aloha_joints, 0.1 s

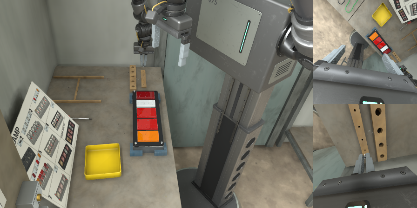R joints 7 87 -117 99 20 -12 31, -16 -605 73, 0 0 -100, 83 -55 0, 8. L joints 138 -4 -97 118 -55 36 -139, 314 -40 541, 0 0 -100, 0 -100 0, 110. Torso joints 944. Base. Camera 795 490 967, -49 -57 -66, -79 61 6
[2.400, -0.075, -1.693, 2.061, -0.958, 0.625, -2.427, 1.00, 0.130, 1.513, -2.042, 1.724, 0.345, -0.204, 0.539, 0.07, 0.944, 0.000, 0.000, 0.000]

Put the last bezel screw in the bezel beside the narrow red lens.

[2.400, -0.076, -1.693, 2.059, -0.958, 0.626, -2.428, 1.00, 0.137, 1.577, -2.028, 1.816, 0.327, -0.227, 0.525, 0.00, 0.943, 0.000, 0.000, 0.000]
